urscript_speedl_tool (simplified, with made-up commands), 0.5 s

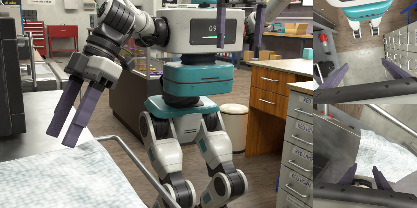R -183 223 587, -39 86 -34, 66 1 -75, 60. L 258 78 1011, 0 100 0, 92 0 39, 128. Camera 1091, 0 26 97, 100 -1 0

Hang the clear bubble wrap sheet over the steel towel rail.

right: speedl(in_tool([0.031, 0.001, 0.053, -0.01, 0.01, 0.01]), a=5)
right: rq_move(135)
left: speedl(in_tool([0.000, 0.000, 0.000, 0.00, 0.00, 0.00]), a=5)
left: rq_move(0)
